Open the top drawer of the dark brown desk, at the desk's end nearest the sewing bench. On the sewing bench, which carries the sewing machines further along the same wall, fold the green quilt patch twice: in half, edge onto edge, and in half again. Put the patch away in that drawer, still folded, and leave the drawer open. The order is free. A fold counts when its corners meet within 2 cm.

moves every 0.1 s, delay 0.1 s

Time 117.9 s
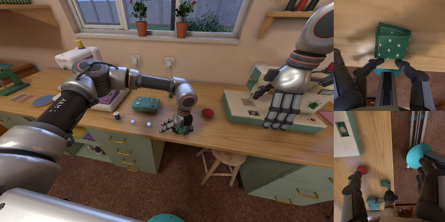C543 R583566326500600500480500402126t500425645i523574646m500574647r477574647e641535273 L517624344500600500598500479024t500522645i523397629m500480647r477398629e437547345

L500500500t500499500
hold
L500499499
L499494495499500499500
L499489492
L499485495
L500483501
L501485508
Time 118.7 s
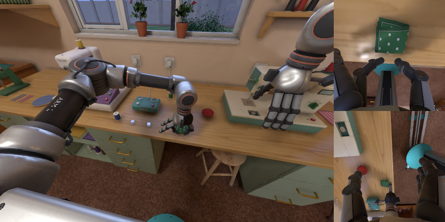C543 R583566326500600500480500402126t500425645i523574646m500574647r477574647e641535273 L517618343501600499598499479023t500521645i523397629m500480647r477398629e435544345

L502488513
L502491515
L502493516
L502493517
L502493516
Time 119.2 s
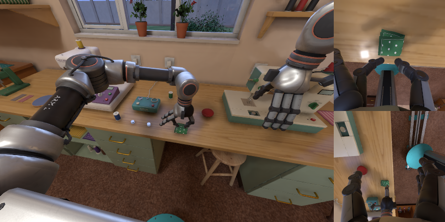C543 R583566326500600500480500402126t500425645i523574646m500574647r477574647e641535273 L518613350501600499598499479023t500521645i523397629m500480647r477398629e436543344

L502496509
L501499503
hold
hold
L500510502501500500500t500497500m500503500
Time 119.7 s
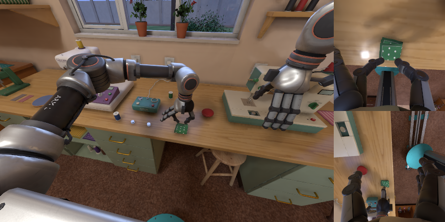C543 R583566326500600500480500402126t500425645i523574646m500574647r477574647e641535273 L519612353501600499598499479023t500521645i523397629m500480647r477398629e437543344

L500519505t500497499i500501501m500504499
L500522506t500498500i500501500m500502500
L501520506t500497499i500501501m500504499
L501516504t500494498i500504504m500509497r500504504
L501511504501500501500t500500501i500499499m500499500r500499500
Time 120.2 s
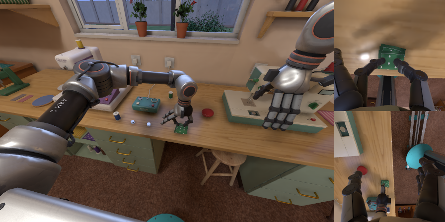C543 R583566326500600500480500402126t500425645i523574646m500574647r477574647e641535273 L519622356500600500598500479011t500516644i523399631m500488645r477399631e438548345

Lt500501501m500497501
hold
L500500500r500498498
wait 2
L500501500
hold
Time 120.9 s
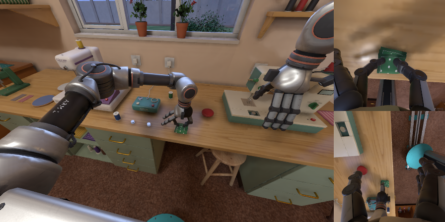C543 R583566326500600500480500402126t500425645i523574646m500574647r477574647e641535273 L519623357499600501598501479017t500518645i523398629m500483646r477399631e439549345

L500501500
L500501500
L500502500
hold
hold
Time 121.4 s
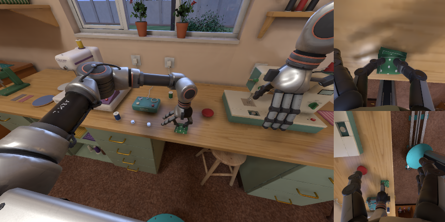C543 R583566326500600500480500402126t500425645i523574646m500574647r477574647e641535273 L519624357500600501598501479017t500518645i523398629m500483647r477399631e439549345

Lt500501500
hold
hold
Lm500499501
L500501500t500501500
hold
L500502500
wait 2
L500501499t500502501
L499501495
L498502489
L496502483
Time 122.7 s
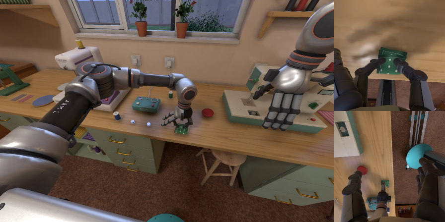C543 R583566326500600500480500402126t500425645i523574646m500574647r477574647e641535273 L519624353500600501598500479017t500519645i523398629m500484647r477399631e438549345

L495501478m500498500
L495502477
L495502477
L496502480m500497501
L497502486
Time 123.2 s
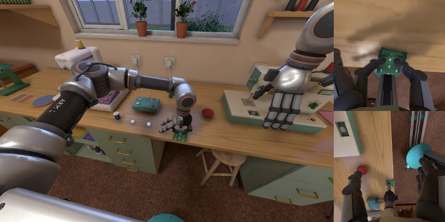C543 R583566326500600500480500402126t500425645i523574646m500574647r477574647e641535273 L516624343500600501598500479017t500519645i523398629m500484646r477399631e436548345

L498502492
L499502497
Lm500497501
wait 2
L499502498m500496502
L499500497
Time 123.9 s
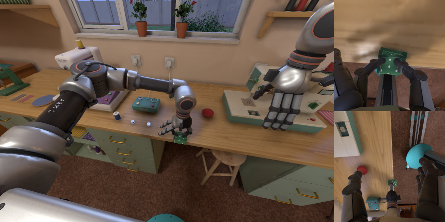C543 R583566326500600500480500402126t500425645i523574646m500574647r477574647e641535273 L516624341500600501598500479018t500519645i523398629m500484646r477399631e435548345

L499495498
L500488499
L500482500t500501500m500499500
L500480500t500499500m500502499
L500487500
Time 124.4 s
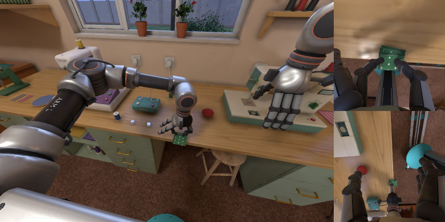C543 R583566326500600500480500402126t500425645i523574646m500574647r477574647e641535273 L516618340500600501598500479022t500520645i523398629m500480648r477399631e434544345

Lm500502499
hold
hold
L499498496505491492500t500505500m500495500
L498495492510482485500t500511500m500490500
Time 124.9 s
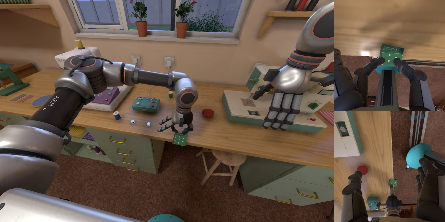C543 R583566326500600500480500402126t500425645i523574646m500574647r477574647e641535273 L515616339507600506599494489022t500520645i523398629m500480647r477399631e432543344

L497493490511479482500t500512500m500488500
L497494490511479482500
L498494491511479483500
L499495490511479483500
L498497489512479483500
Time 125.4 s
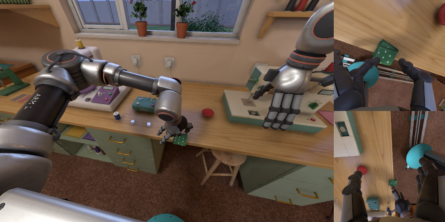C543 R583566326500600500480500402126t500425645i523574646m500574647r477574647e641535273 L515612334531588535589460522043t500531645i523398629m500470647r477399631e422539343

L498499489512479483500
L499502490511479483500
L499505490510478484500
L499510490510477484500
L499515489510477484500e544533504
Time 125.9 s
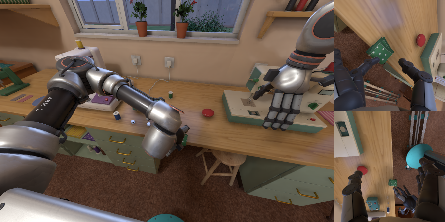C543 R583566326500600500480500402126t500425645i523574646m500574647r477574647e641535273 L514615329536567565557429542044t500531645i523397629m500470647r477399630e432547345

L499519488509476484500e558525499
L499520487509476484500e567517494
L499519488510476484500e571512487
L500517492510477485500e579494478
L502514506510484489500e560488479
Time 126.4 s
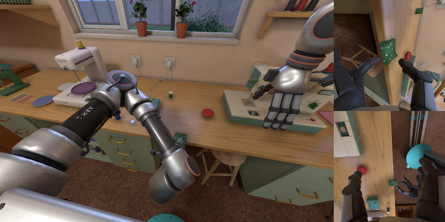C543 R583566326500600500480500402126t500425645i523574646m500574647r477574647e641535273 L514624324524547585516412544044t500531645i523397629m500470647r477399630e467554339

L504510519510491494500e531492487
L503506522508496497500e511497495
L502503519505498499500e502497499
L501501511
L501500504501500501500
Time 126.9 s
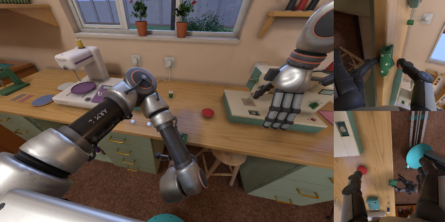C543 R583566326500600500480500402126t500425645i523574646m500574647r477574647e641535273 L515626333519534592506406533044t500531645i523397629m500470647r477399630e475551336

hold
hold
L500497501m500501500
L500493501
L500490501e499488500
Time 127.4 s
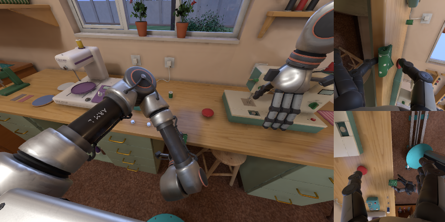C543 R583566326500600500480500402126t500425645i523574646m500574647r477574647e641535273 L515624334519534592507406533045t500531645i523397629m500468647r477399630e475550336

L500488501e503484497
L501488502m500503500e504482496
L501488504e501482497
L501488505m500505500e499483498
L501490505e496488500
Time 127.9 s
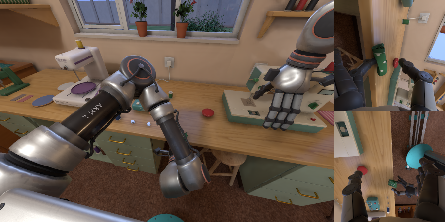C543 R583566326500600500480500402126t500425645i523574646m500574647r477574647e641535273 L516618335519534592507406533044t500531645i523397629m500470647r477399630e475541335

L501494503m500501500
Lm500499500
L500500500
hold
hold
L499503499t500496500m500504500r500499499
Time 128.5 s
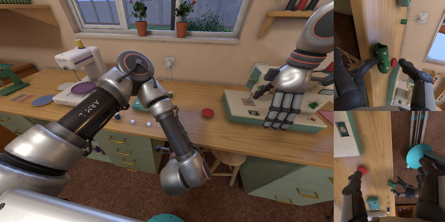C543 R583565326500600500480500402126t500425645i523574646m500574647r477574647e641535273 L516616336519534592507406533043t500531645i523397629m500470647r477399630e474539335

L499506498t500494500m500506500
L500508498
L500508498t500494500m500506500r500498498
L500507498t500494500m500506500
L500507497t500494500m500506500
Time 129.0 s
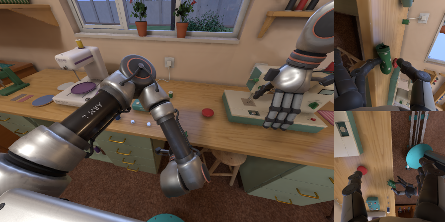C543 R583565326500600500480500402126t500425645i523574646m500574647r477574647e641535273 L516620335519534592507406533030t500525645i523397629m500477647r477400631e476543335

L500505498t500494500m500506500
L500503499t500494500m500506500
L499502499t500494500m500506500
L499502499t500494500m500506500
L500503499t500494499m500506499
